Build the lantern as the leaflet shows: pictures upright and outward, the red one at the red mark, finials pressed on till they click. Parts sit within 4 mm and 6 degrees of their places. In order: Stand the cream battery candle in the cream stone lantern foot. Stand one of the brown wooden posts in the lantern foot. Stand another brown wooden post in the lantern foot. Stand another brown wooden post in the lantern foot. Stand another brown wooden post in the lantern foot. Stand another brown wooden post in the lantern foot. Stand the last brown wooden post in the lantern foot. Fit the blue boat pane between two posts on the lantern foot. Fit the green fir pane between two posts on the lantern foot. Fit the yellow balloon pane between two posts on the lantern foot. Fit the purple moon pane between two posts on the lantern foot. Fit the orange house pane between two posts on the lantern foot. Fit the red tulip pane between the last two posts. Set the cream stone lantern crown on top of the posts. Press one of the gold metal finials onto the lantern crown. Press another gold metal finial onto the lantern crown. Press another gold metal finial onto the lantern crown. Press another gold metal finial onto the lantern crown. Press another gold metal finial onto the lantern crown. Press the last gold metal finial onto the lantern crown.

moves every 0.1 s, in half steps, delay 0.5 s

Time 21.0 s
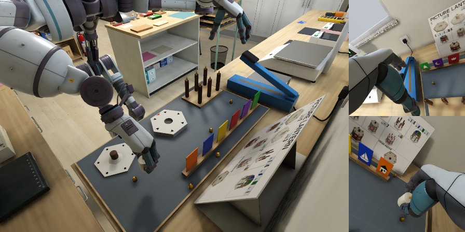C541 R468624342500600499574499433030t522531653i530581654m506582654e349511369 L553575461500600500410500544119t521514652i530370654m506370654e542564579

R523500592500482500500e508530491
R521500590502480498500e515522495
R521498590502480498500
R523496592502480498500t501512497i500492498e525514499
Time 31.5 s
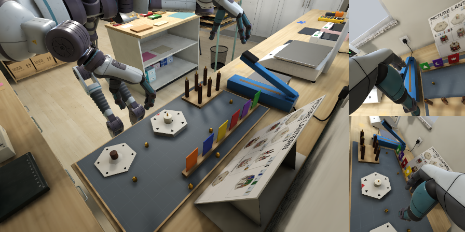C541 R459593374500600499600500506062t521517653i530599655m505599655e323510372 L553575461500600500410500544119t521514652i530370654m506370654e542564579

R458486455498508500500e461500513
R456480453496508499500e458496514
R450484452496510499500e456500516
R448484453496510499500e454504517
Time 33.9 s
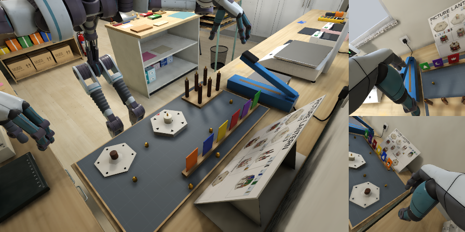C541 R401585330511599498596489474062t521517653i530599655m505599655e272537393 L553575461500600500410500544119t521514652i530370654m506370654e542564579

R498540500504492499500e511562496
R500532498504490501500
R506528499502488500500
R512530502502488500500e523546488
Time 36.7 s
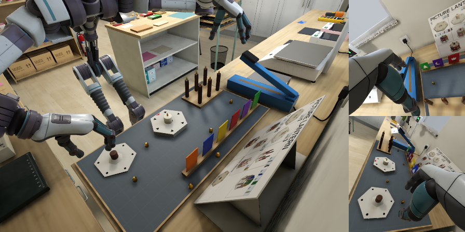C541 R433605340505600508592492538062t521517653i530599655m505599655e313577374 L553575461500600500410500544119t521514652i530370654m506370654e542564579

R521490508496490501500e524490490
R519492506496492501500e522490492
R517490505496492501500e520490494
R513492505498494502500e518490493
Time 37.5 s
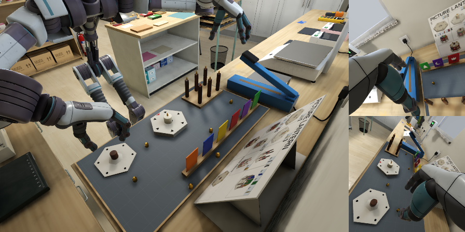C541 R443601343502600502585497552062t521517653i530599655m505599655e323573370 L553575461500600500410500544119t521514652i530370654m506370654e542564579

hold
R500500500
hold
hold
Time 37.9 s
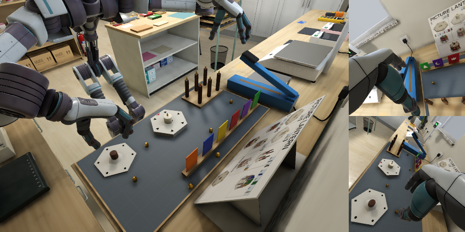C541 R445599344500600500583499556062t521517653i530599655m505599655e327571369 L553575461500600500410500544119t521514652i530370654m506370654e542564579

L494504499500502500500t500498501i500502501m500502500
L484508497500504500500t500495501i500506501m500506500
L468516496500506500500t500492501i500508501m500509500
L454524493500508500500t500490501i500509500m500510500
L438532492500512500500t500490500i500509500m500511500
L427538490500516500500t500490500i500510500m500511500e496512499
L423540489500516500500t500490500i500510500m500511500
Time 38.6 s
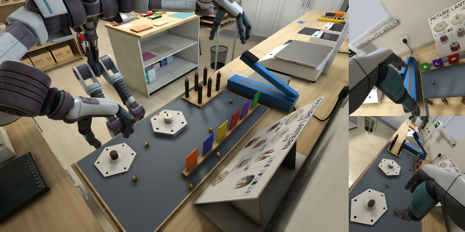C541 R445599344500600500583500556062t521517653i530599655m505599655e328571369 L553575461500600500411500545119t521513652i530371654m506370654e542565579

L423542487500516502500t500489500i500510500m500510500
L421544487502516502500t500489500i500510500m500510500
L421542485502516502500t500490500i500511500m500511500
L419544486500516500500t500491500i500511500m500511500
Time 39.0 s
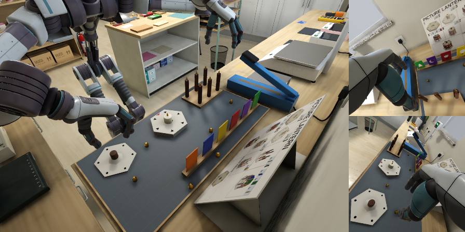C541 R445599344500600500583500556062t521517653i530599655m505599655e328571369 L543581459500600500414500551094t522499653i530385655m506385654e542568579

L421544487500516500500t500491500i500506500m500506500e498524481
L427548490500516500500t500492500i500505500m500505500e497524483
L439550490500512502500t500498500i500504500m500504500e495526485
R500500500 L454552493500510502500t500502500i500501500m499500500
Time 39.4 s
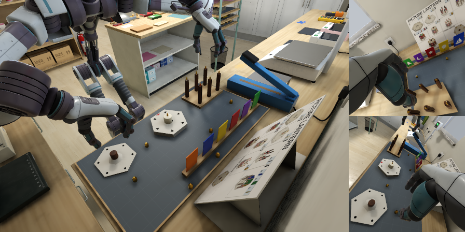C541 R445599344500600500583500556062t521517653i530599655m505599655e328571369 L527589457500600500420500560068t522486653i530398655m506398654e541572576

L471544494t500496499i500504499m500502499
L484536499t500499500i500501500m500501500
L496524499t500498500i500502500m500501500
L500514500500502500500t500494499i500504499m500502500
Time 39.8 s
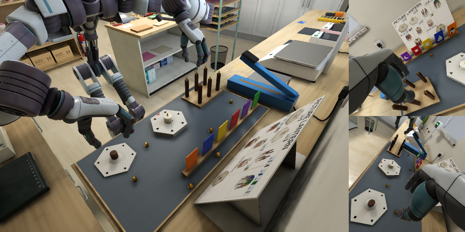C541 R445599344500600500583500556062t521517653i530599655m505599655e328571369 L513597454501600500426500568050t522477653i530407655m506407654e541576573

Lt500499500i500499500m500500501
L500500498500500500500
Lm500499500
hold
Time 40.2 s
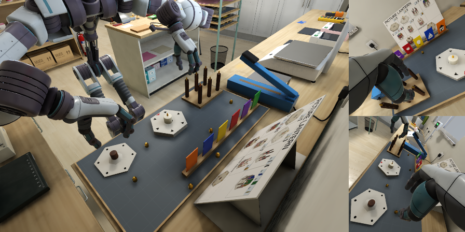C541 R445599344500600500583500556062t521517653i530599655m505599655e328571369 L506606453500600500429500571044t522475653i530411654m506409654e539581572

L500502500
L502506500
L502516500
L502526500
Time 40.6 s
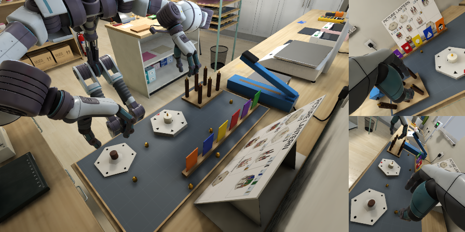C541 R445599344500600500583500556062t521517653i530599655m505599655e328571369 L506608453500600500430500571042t522473653i530411654m506410655e539582572

L500538500
L500548500
L498550500e493516513
L498544498e494512511
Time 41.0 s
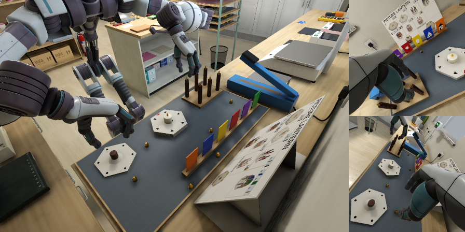C541 R445599344500600500583500556062t521517653i530599655m505599655e328571369 L506608453500600500430500571044t522474653i530410655m506409654e539582572

L500532498e497508507
L500522498
L500514500
L500504500
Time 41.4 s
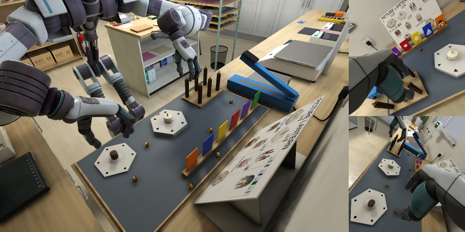C541 R445599344500600500583500556062t521517653i530599655m505599655e328571369 L507616453500600500430500571044t522474653i530410655m506409654e537586575

hold
hold
hold
Lt500496500i500504500m500503500
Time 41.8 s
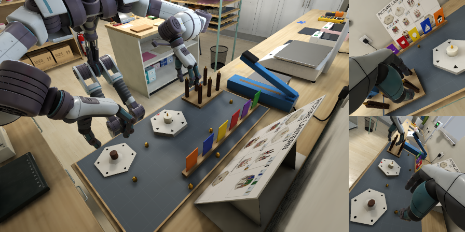C541 R445599344500600500583500556062t521517653i530599655m505599655e328571369 L507623453500600500430500571044t522474653i530410655m506409654e537587575

Lt500495500i500505500m500505500
Lt500495500i500505500m500505500
Lt500496500i500505500m500505500
Lt500496500i500505500m500505500
Lt500496500i500505500m500505500
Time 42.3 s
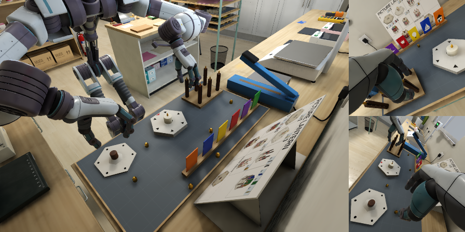C541 R445599344500600500583500556062t521517653i530599655m505599655e328571369 L507623453500600500430500571044t522474653i530410655m506410654e537587576

Lt500496500i500505500m500505500
Lt500496500i500505500m500505500
Lt499496500i500505500m500505500
Lt499496500i500505500m500505500
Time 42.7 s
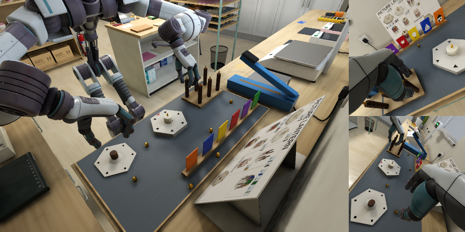C541 R445599344500600500583500556062t521517653i530599655m505599655e328571369 L507623453500600500430500571031t522468653i530417655m506416654e537587576

Lt500496500i500505500m500505500
Lt500495500i500506500m500505500
Lt500499500i500501500m500501500
Lt501490497i500506497m500502498
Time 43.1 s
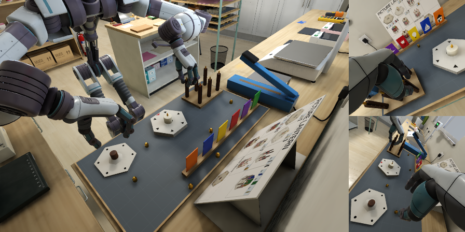C541 R445599344500600500583500556062t521517653i530599655m505599655e328571369 L507623453500600500430500571020t522463653i530423655m506423655e537587576

Lt502481494i500511495m500505497
Lt502476491i500515494m501507496
Lt502481493i499511496m501507497
Lt502486496i499507498m501506498
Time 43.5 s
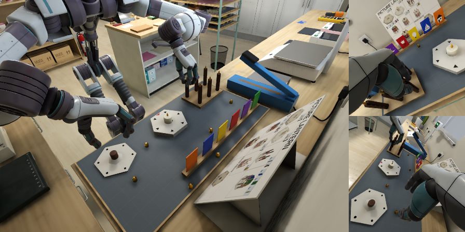C541 R445599344500600500583500556062t521517653i530599655m505599655e328571369 L507623453500600500430500571012t521460654i530428655m506428655e537587576

Lt502487496
Lm500507497
hold
L500498500
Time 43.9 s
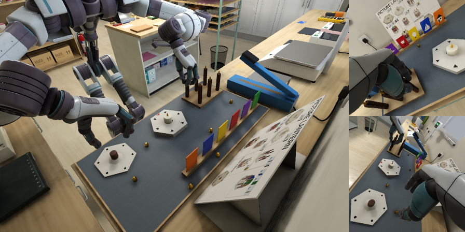C541 R445599344500600500583500556062t521517653i530599655m505599655e328571369 L507623453500600500430500571008t521457652i530430654m506426654e537587576

L500492500t502485495i499508497m501507497
L500480502t502483494i499509496m501508496
L500460502t503480493i499511495m501509496
L498444500t503482494i500510496m501508496
L492442490500504500500t502485495i500508497m501507497
L483452480500506500500t501487496i500507498
L472470468500512500500
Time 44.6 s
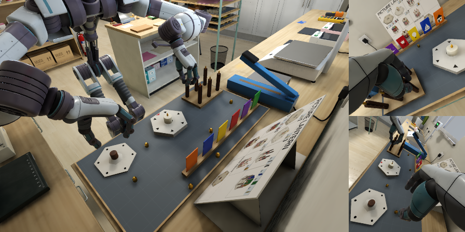C541 R445599344500600500583500556062t521517653i530599655m505599655e328571369 L507622453500600500430500571009t521457653i530430654m505427654e537587576

L460486455502516500500e505502442
L453498448502518500500e503508433
L450500445500518500500e499510433
L448504445500518502500t501486495i499508497e495516434
